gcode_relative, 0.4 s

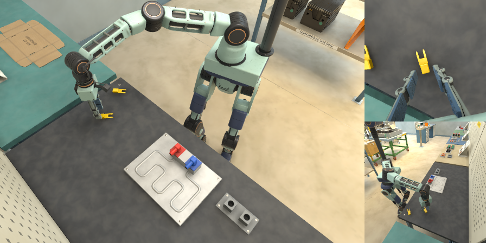R 540 -425 53, 0 0 -100, 85 53 0, 44. Base. Camera 980 229 955, -51 -26 -82, -46 89 0

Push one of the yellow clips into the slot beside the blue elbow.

G91 G1 X-0.2 Y-0.2 Z-24.0 A0.0 B0.0 C0.0 S31.1
